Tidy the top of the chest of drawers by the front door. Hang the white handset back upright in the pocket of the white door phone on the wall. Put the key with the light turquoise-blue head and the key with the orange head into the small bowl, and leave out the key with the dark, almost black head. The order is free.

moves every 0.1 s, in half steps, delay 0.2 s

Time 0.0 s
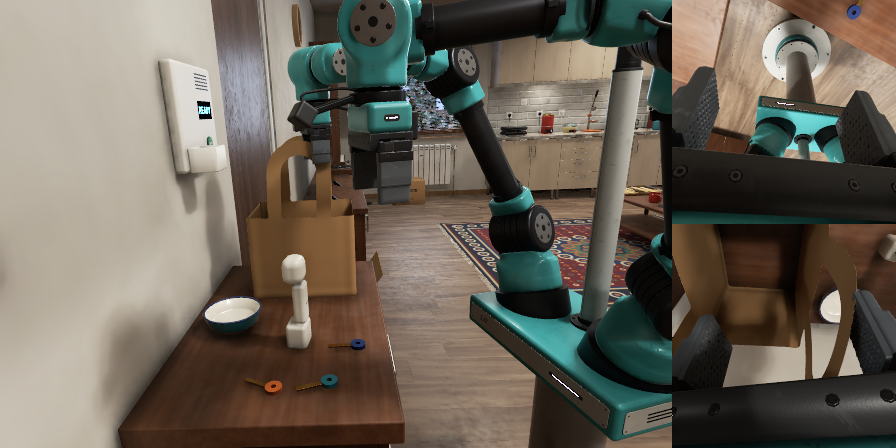C515 R486529481500600500524500403094 L511528378500600500476500597094

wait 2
R512478499 L511498479
R524458492497502501500 L522494457
R536454465487514503500 L530492441
R538466436475526501470 L529494439
R528492411464536500500 L527494448
R514520395456546498500 L517496466
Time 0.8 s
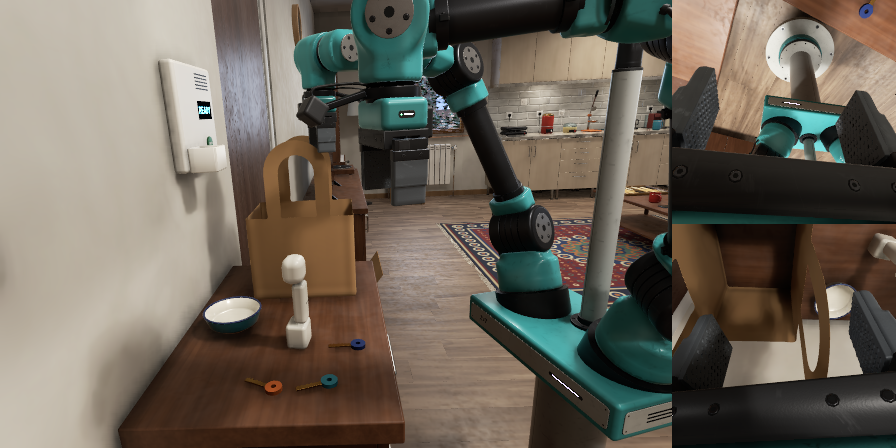C515 R492521475499600493517494402090 L516527368499600500476500597094

R508536389453550496500 L509500482
R505538390450552492500
R501538397450552492500
R498542404448552491500
R493544413446552495500
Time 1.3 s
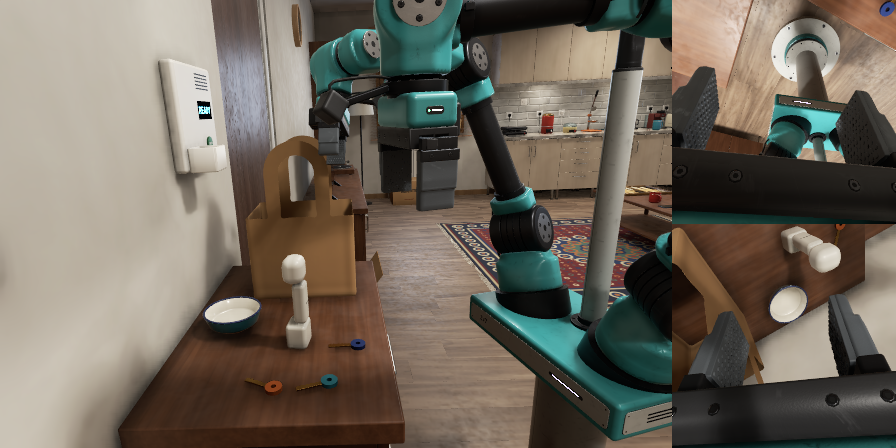C515 R496528447491589456473455415064 L519527362500600500476500597094

R490544423447552497500
R490544436450552497500
R487546451450552497500
R487546464449552494500
R489546474450554492500
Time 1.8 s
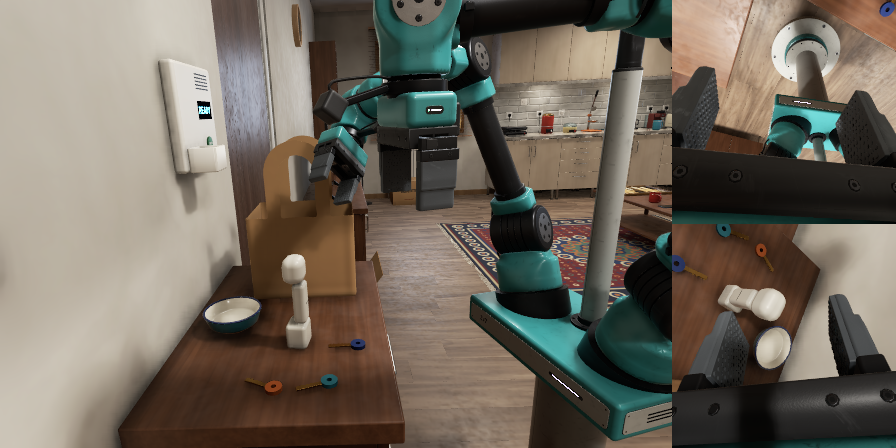C515 R493540426466562429440428466064 L519527362500600500476500597094

R492550480451554495500
R495552484454554497500
R499552484456554498500
R504554484455554499500
R503556486454556501500
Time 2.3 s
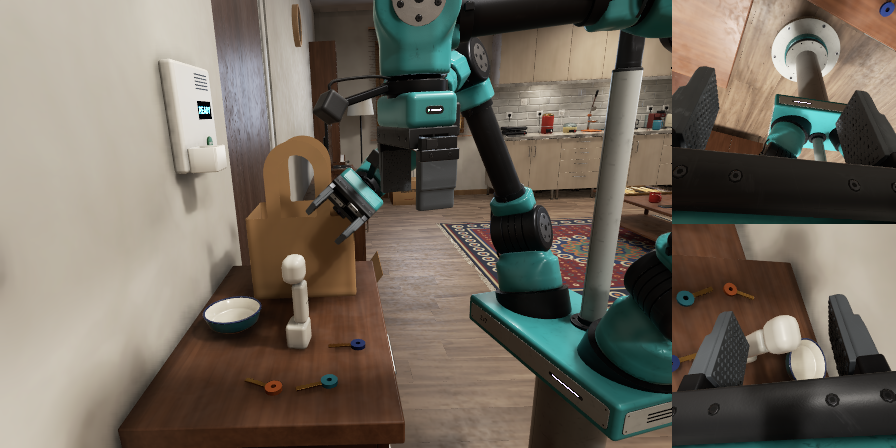C515 R491553419432532434435431533064 L519527362500600500476500597094

R498554490453556500500
R493554492453554500500
R491556495450552501500
R492558498450552501500
R494560503451552504500
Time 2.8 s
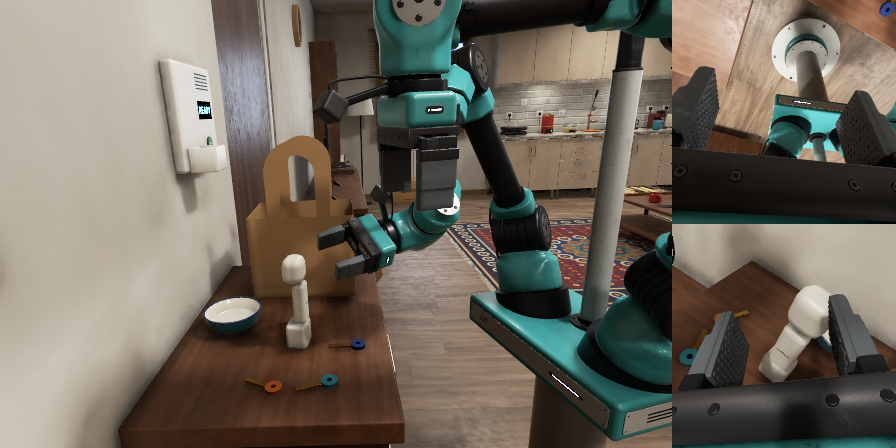C515 R491567417406510468467459585064 L519527362500600500476500597094

R495558504456546507500
R495550504465538507500
R487534504478526504500
R479520505487514503500
R485506503
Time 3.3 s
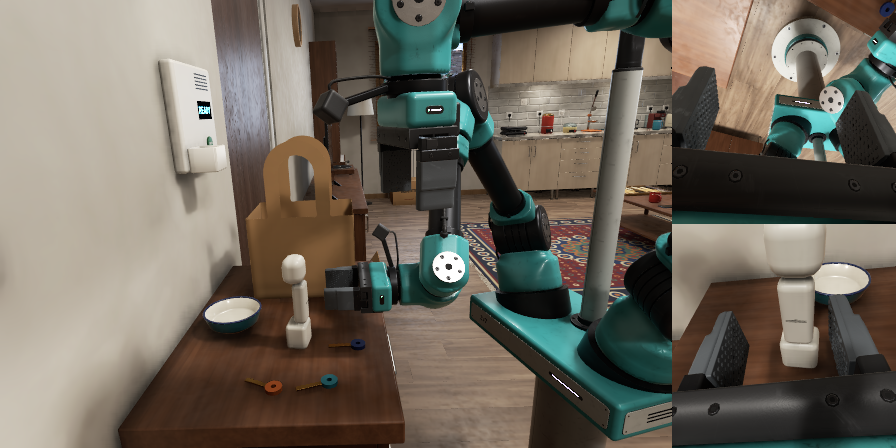C515 R489580418400501505505494600064 L519527362500600500476500597094

R494502499
R498500499500500500500
hold
R497500501
R483498507500506500500
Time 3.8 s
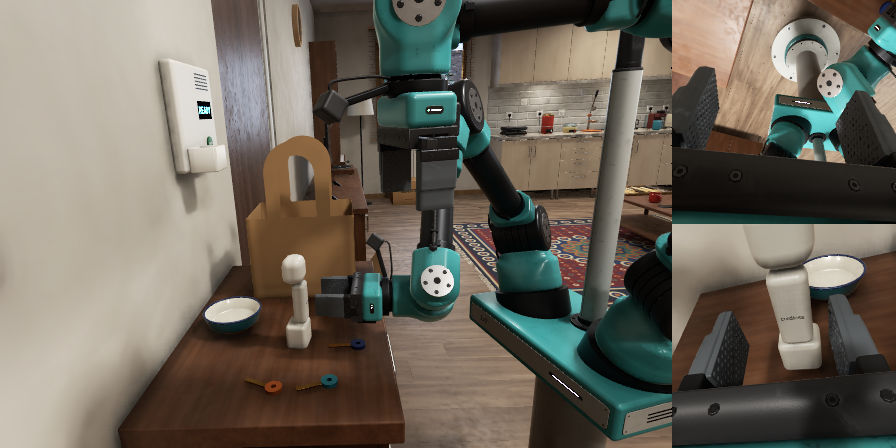C515 R486583418401500511511500599064 L519527362500600500476500597094

R467498512500512500500
R452500514500510500500
R449500512
R457500509
R468500506500500500500
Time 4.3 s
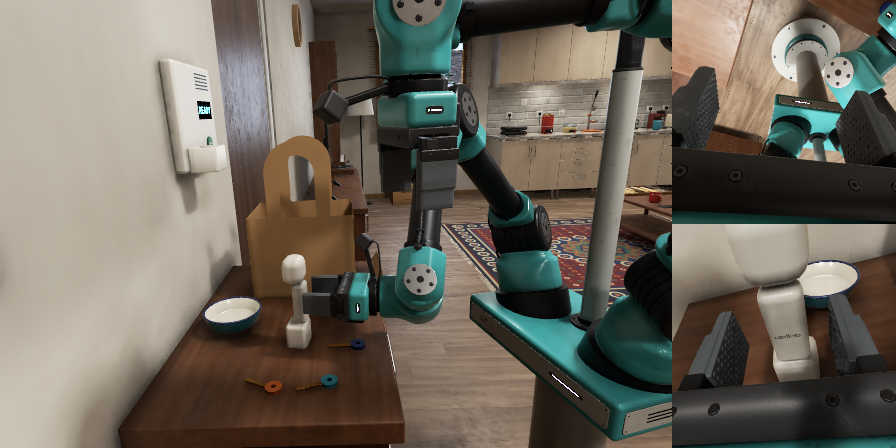C515 R478583420402500517517500598064 L519527362500600500476500597094

R483500502
hold
hold
R503500499500500500460
R500500500500500500460
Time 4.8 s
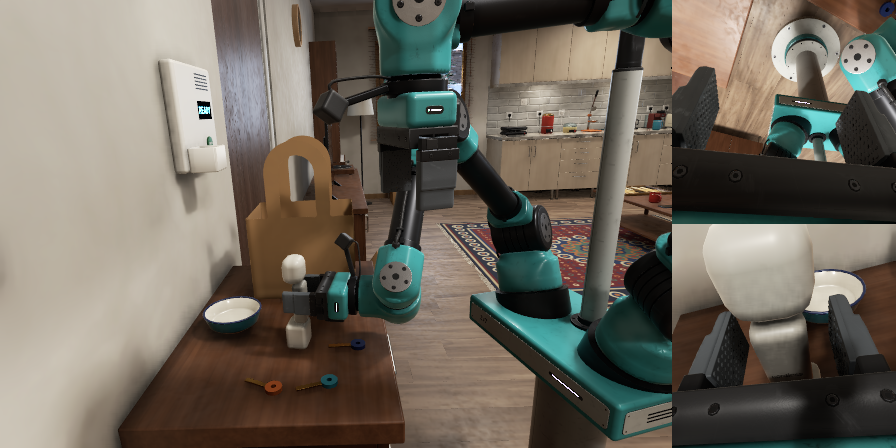C515 R472583422402500517517500598064 L519527362500600500476500597094

R500500500500500500460
R500500500500500500460
R500500500500500500460
R500500500500500500464
hold
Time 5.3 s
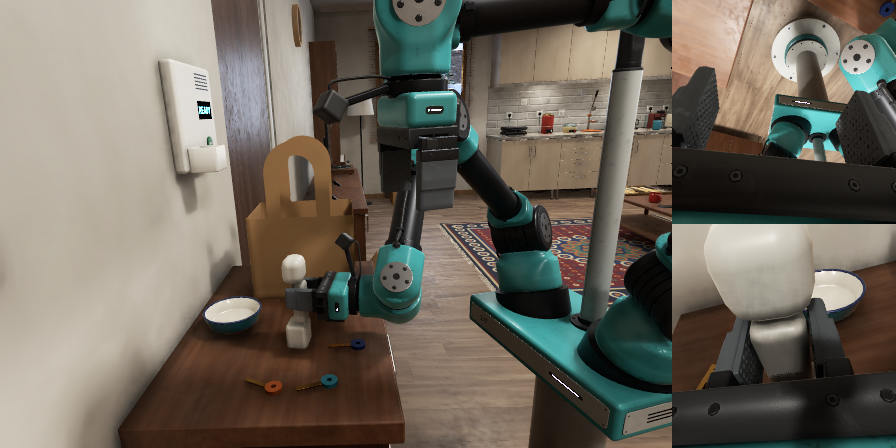C515 R473583421402500517517500598034 L519527362500600500476500597094

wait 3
R499476502
R497448505
R491422513
R484408521501498498500
R483400529
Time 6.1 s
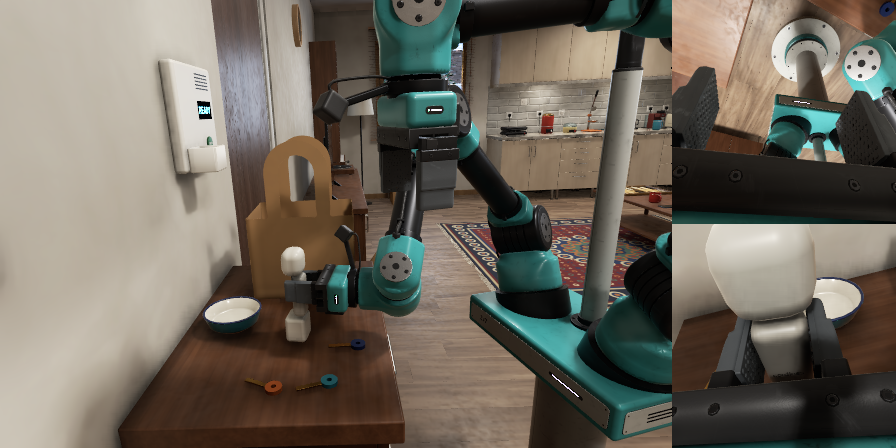C515 R472575422402500517517500598033 L519527362500600500476500597094

R483398534500498500500
R483398534500496500500
R483398536499496502500
R481400537499496502500
R481398537499496502500
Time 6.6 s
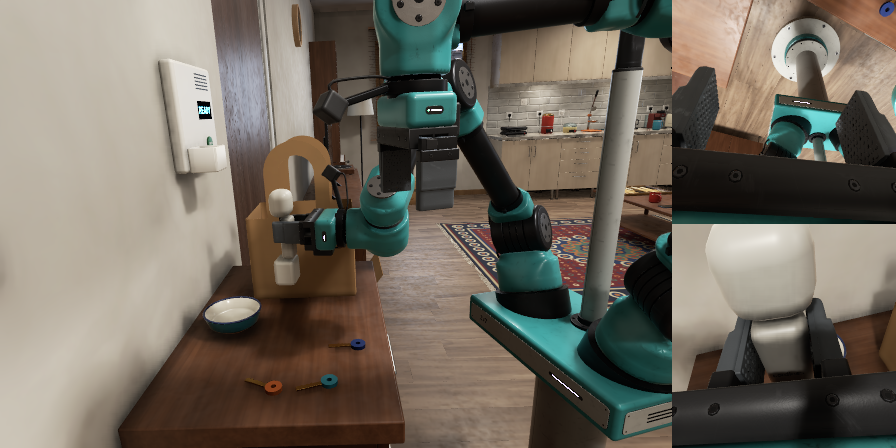C515 R467548431401501515515499599033 L519527362500600500476500597094

R482400536499496502500
R481400537499496502500
R483400536500496500500
R488400537500496500500
R488398537500494500500
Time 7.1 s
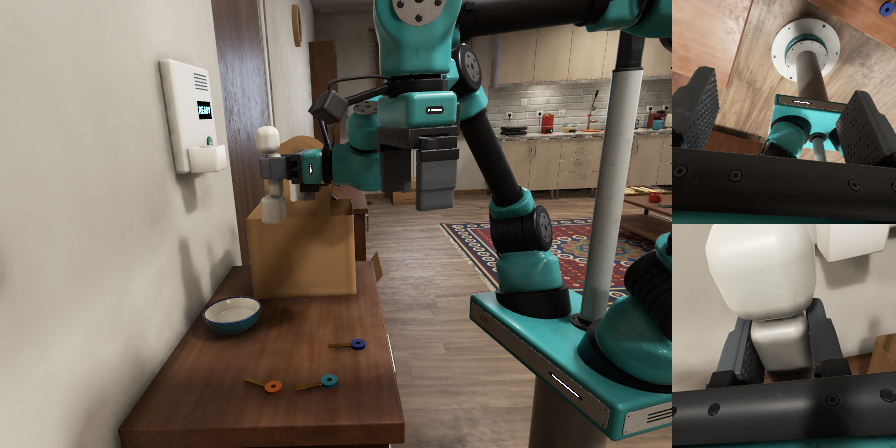C515 R462521441401500511511500599033 L519527362500600500476500597094

R483402536499494502500
R472406542498494504500
R454420546498492504500
R431440546501494507500
R418462545503496508500
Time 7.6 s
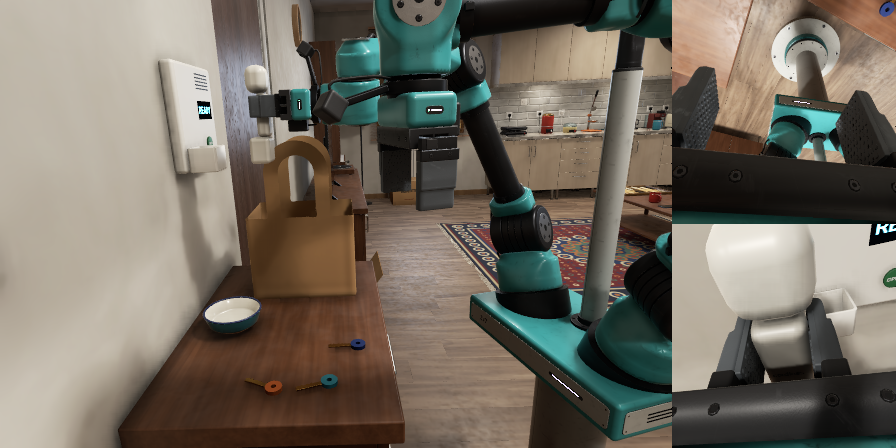C515 R456494451400499506506501600033 L519527362500600500476500597094

R416480540501496507500
R427490532502498505500
R443496518
R462498508
R483498502
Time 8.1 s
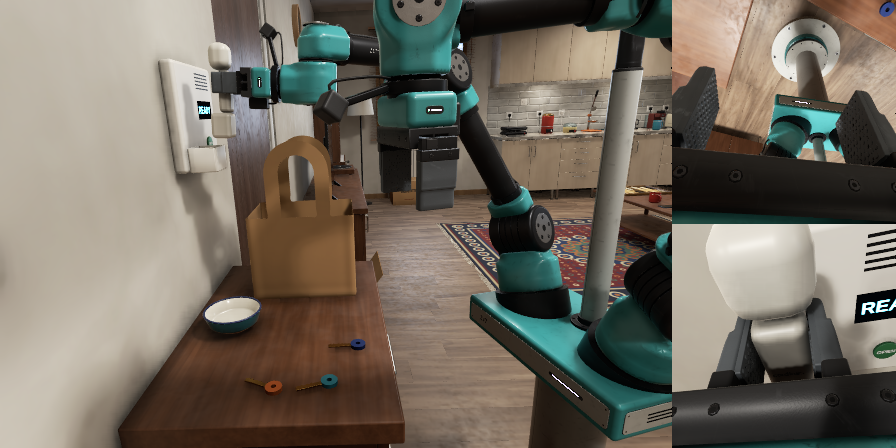C515 R436486462400493503503500600033 L519527362500600500476500597094

R494500499
R500500500
hold
hold
R492502503
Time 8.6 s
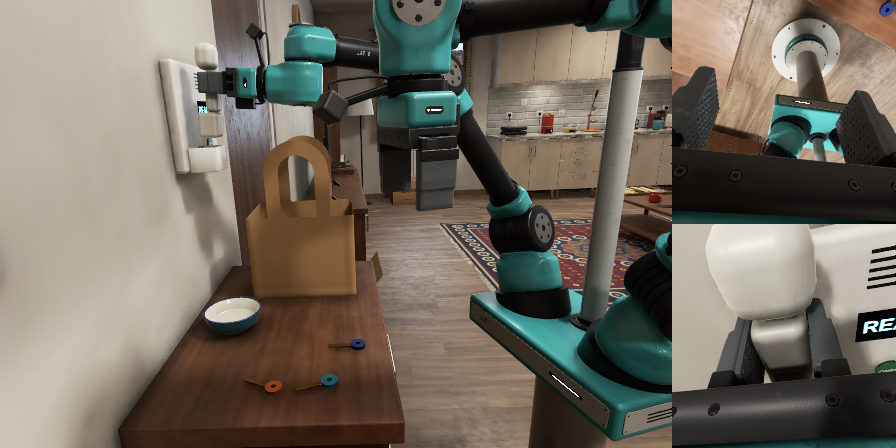C515 R432486462400493503503500600033 L519527362500600500476500597094

R484506505
R481508506
R483508507500498500500
R489512503
R497516501
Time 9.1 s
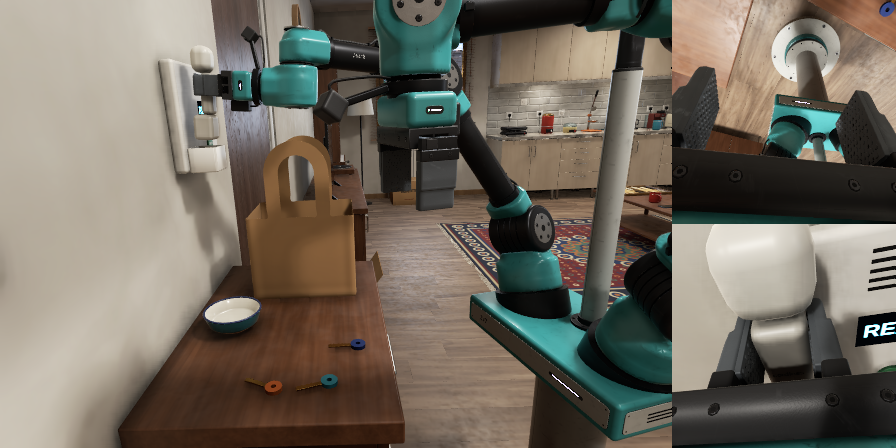C515 R428487464400493502502500600033 L519527362500600500476500597094

R501516498
R500514500
R497516501499500497500
R496516500
R497510501501500498500
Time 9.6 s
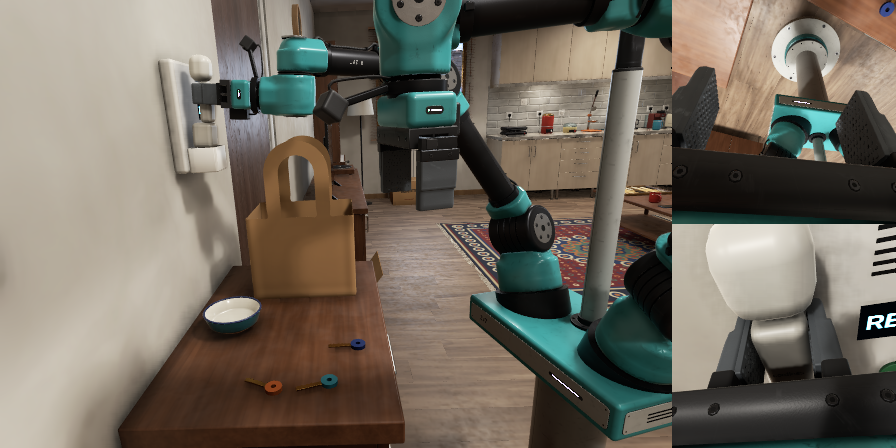C515 R428491464400494502502500600033 L519527362500600500476500597094

hold
hold
hold
R498512499499500497500
R496524498500500496500
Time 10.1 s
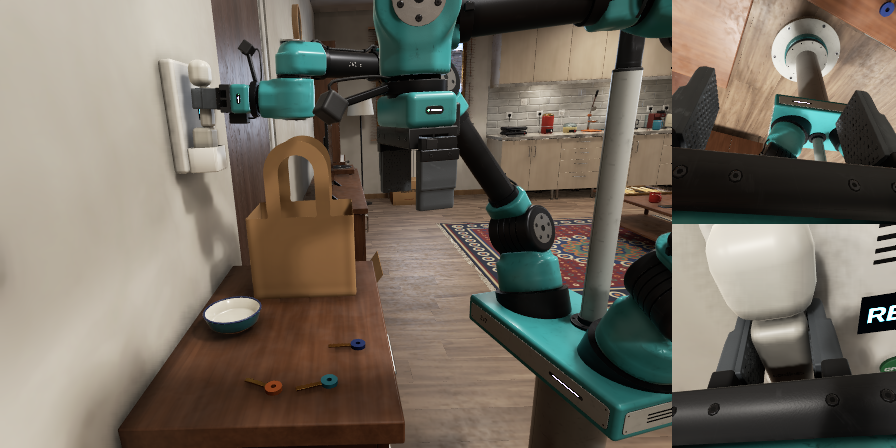C515 R427493464400495502502500600033 L519527362500600500476500597094

R496528500500500496500
R495528502500500496500
R495526502500500496500
R497522501
R498512499499500497500
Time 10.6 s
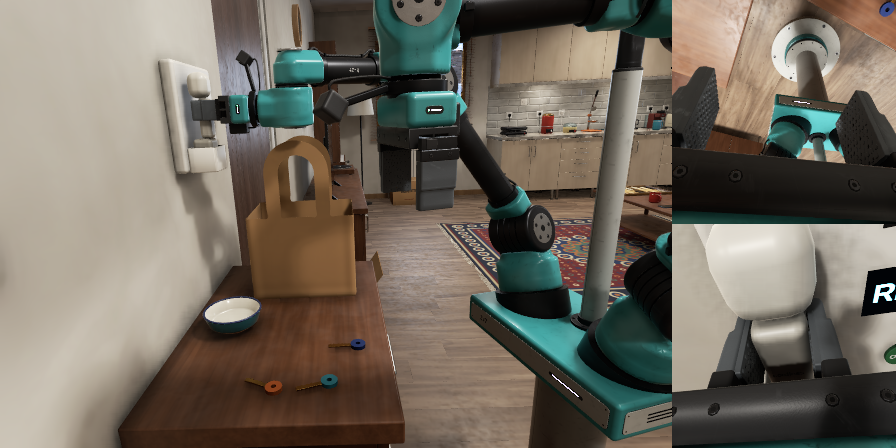C515 R426500464400499502502500600033 L519527362500600500476500597094

R499506497499500497514
R500506500500500500506
R500510500
R500508500
R500502500500500500540
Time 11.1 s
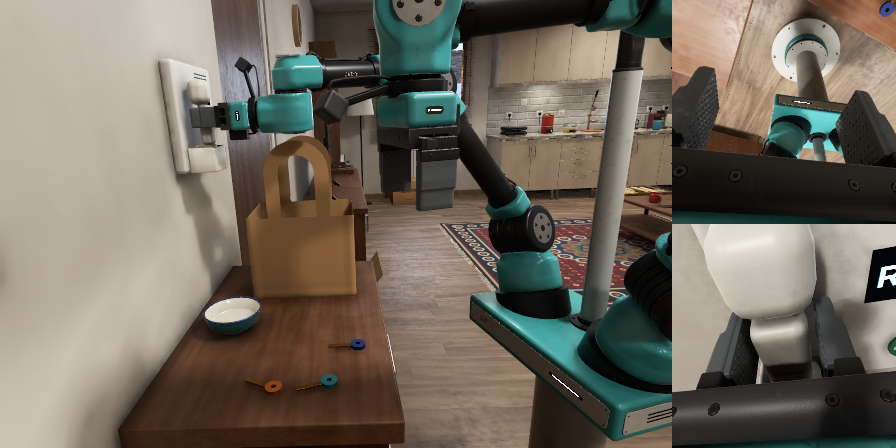C515 R426503464400500502502500600039 L519527362500600500476500597094

R500500500500500500540
R500500500500500500540
R500500500500500500533
hold
hold
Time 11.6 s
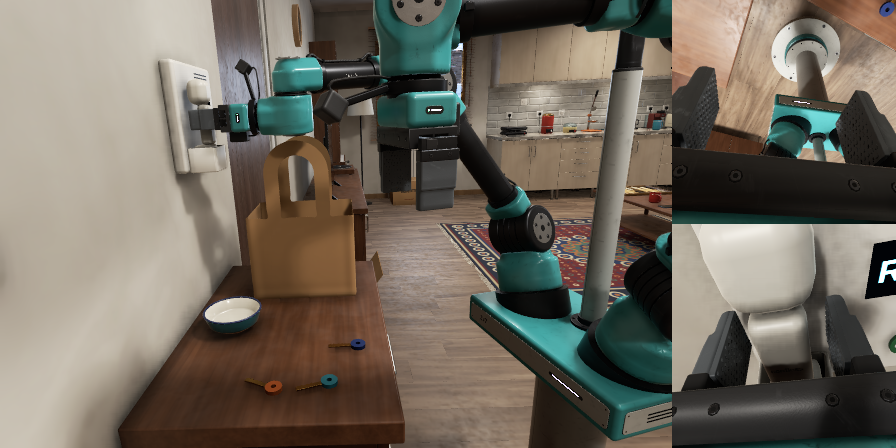C515 R426503464400500502502500600069 L519527362500600500476500597094

hold
hold
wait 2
R522500498 L492518507500500500460
R546498494500502500500 L481540515500500500460
R565486487498504499500 L471562526501498498463
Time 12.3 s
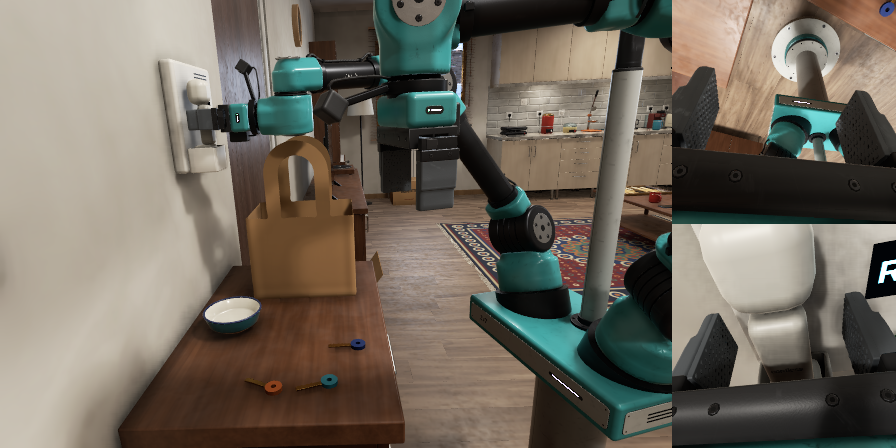C515 R426503464400500502502500600084 L519527362499600500476500597093

R574474475496506498500 L464576531
R575460464496508495500 L460584533500498500500
R567456458495510493500 L462586534500498500500
R563466470496506487500 L463588537500498500500
R556484491498498481500 L461588536500498500500
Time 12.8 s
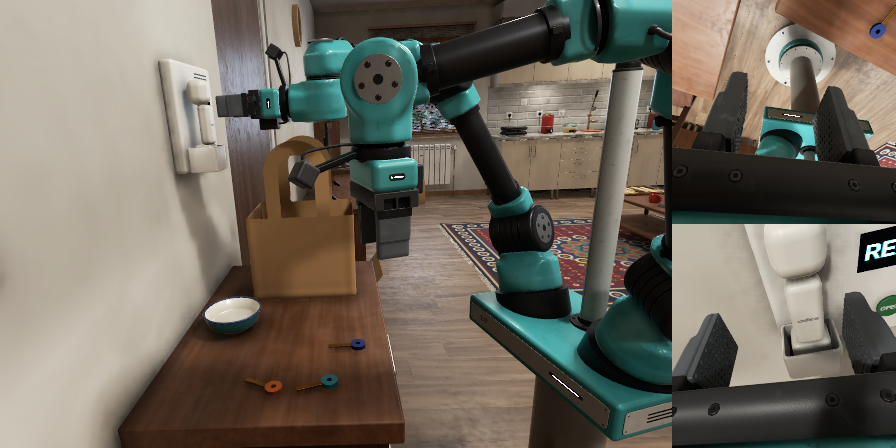C515 R447495456400503508508503600084 L509549370501600500474500597052

R534506522503494486500 L463588537500498500500
R504528540505490491500 L462586534
R494530542503492495500 L462586534499498502500
R496520529503494499500 L462586534499496502500
R498512512 L464586535
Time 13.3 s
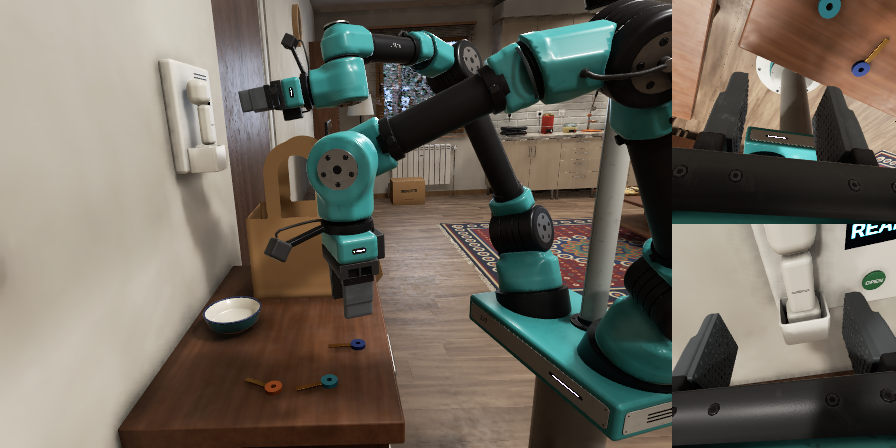C515 R454497462401514504504501600084 L498573380501600500472500596052

L465586534
R500500500 L473576526499498502500
L480566521
L488550514
L495532504
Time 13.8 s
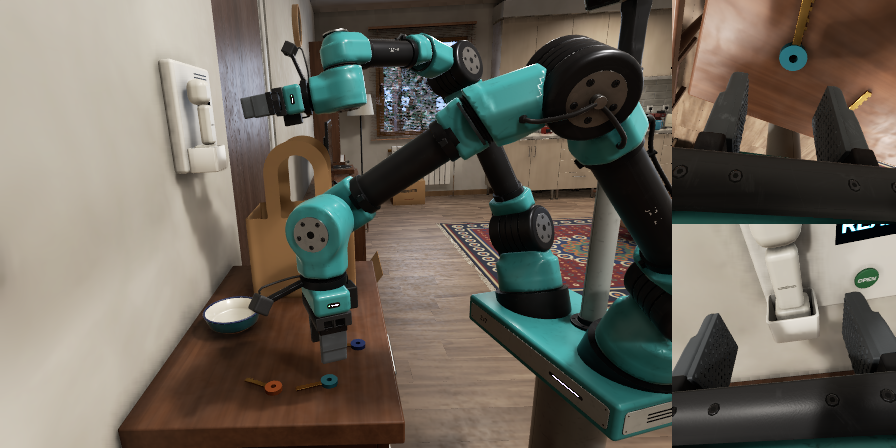C515 R454499463401513502502500600084 L490595388500600500470501595052

L499516502
hold
hold
hold
L504520502
L508540502
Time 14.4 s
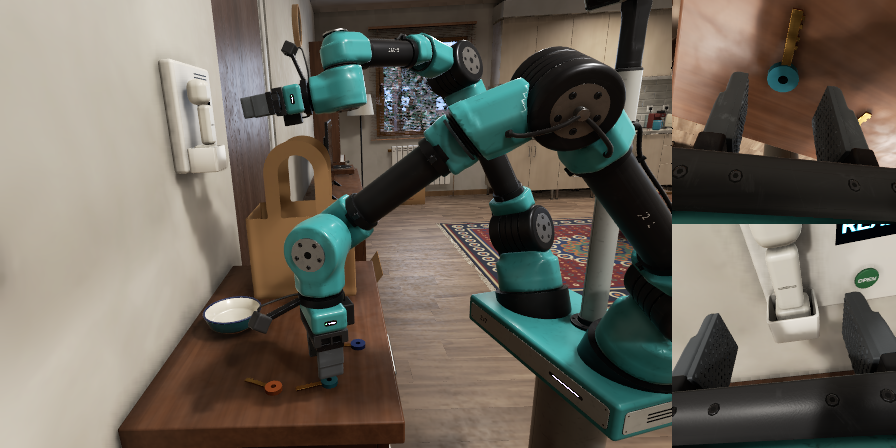C515 R454499463401513502502500600084 L489599389500600500470500595052

L506542501
L502534501
L500520500
hold
hold
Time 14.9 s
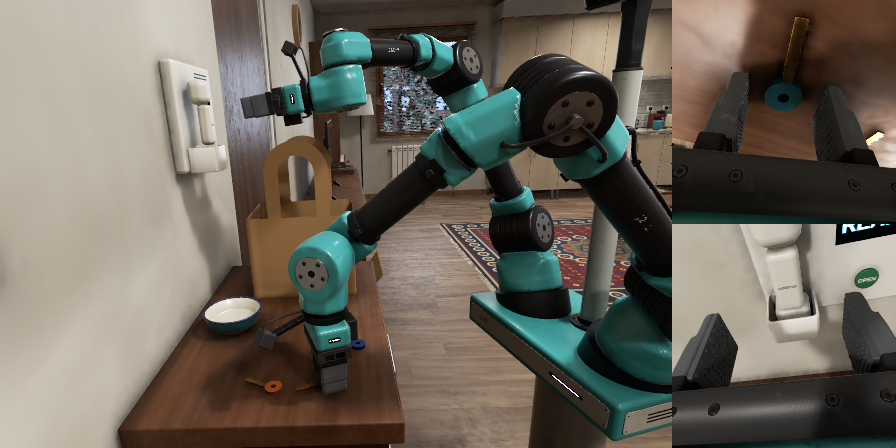C515 R454499463401513502502500600084 L490608389500600500470501595052

L500500500500500500460
L500500500500500500460
L500500500500500500460
L500500500500500500460
hold
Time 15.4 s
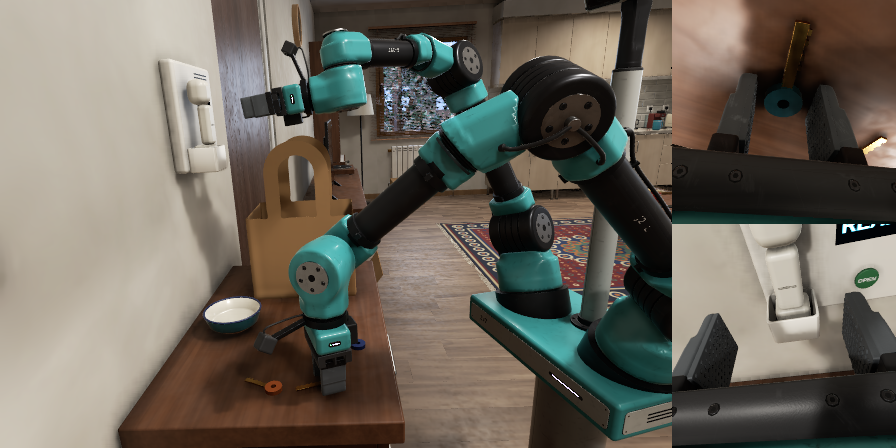C515 R454499463401513502502500600084 L490608389500600500470500595032

hold
L497488501
L493468505500502500500
L472456519500512500500
L443462540499524497500
